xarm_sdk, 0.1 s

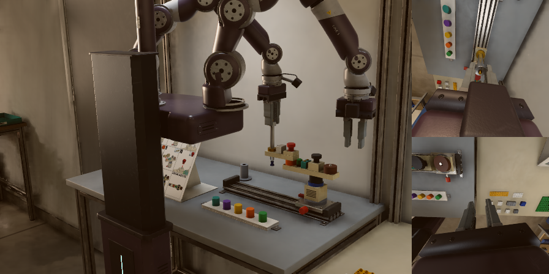R 250 -490 282, 0 0 -100, 22 -98 0, 25. L 327 -155 288, 0 0 -100, 100 0 0, 24. Base. Camera -913 -1080 623, 69 69 -24, 70 -71 -3
right.set_servo_cartesian([250.4, -490.2, 282.0, 180.0, -0.2, 12.6])
right.set_gripper_position(228)
left.set_servo_cartesian([327.2, -154.6, 287.7, 180.0, -0.1, 89.9])
left.set_gripper_position(218)
base.move(0.0, 0.0, 0.0)

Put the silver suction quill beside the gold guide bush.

right.set_servo_cartesian([250.3, -490.1, 281.9, 180.0, -0.1, 12.6])
left.set_servo_cartesian([328.2, -153.8, 251.8, 179.8, 0.1, 89.9])
left.set_gripper_position(0)
base.move(-0.1, 0.0, 0.0)
